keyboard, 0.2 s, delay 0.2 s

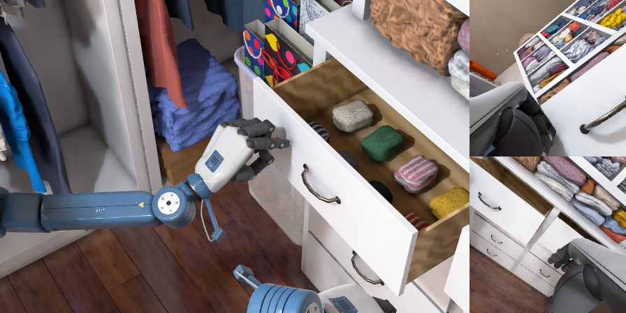R 132 1175 641, 0 100 0, 84 0 55, 136, tips 21 -15 175, 30 148 177, 6 149 178, -18 150 173, -40 147 146. L 66 1256 1183, 81 26 53, -22 97 -14, 0, tips 30 -63 114, 25 -67 177, 8 -62 106, -15 -57 94, -32 -55 85. Camera 2156, -2 74 67, 100 3 0

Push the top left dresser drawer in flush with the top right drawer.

L> d4 w2 index 0 -2 0
